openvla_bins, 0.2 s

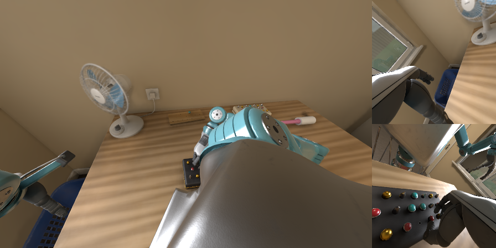R 67 169 571, -4 77 63, -69 44 -58, 13, tips 17 27 106, 18 67 108, 6 43 73. L -335 185 299, 0 75 67, 93 25 -28, 96, tips 15 12 123, 21 -106 124, 4 -106 125. Base. Head -68 42. Camera 562, 0 -75 -67

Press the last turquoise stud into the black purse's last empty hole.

128 114 119 128 137 137 35 128 128 128 128 128 128 128 128 128 128 128 128 128 128 128 255 128 128 128 128 128 128 128 128 128 128 128 128 128 128
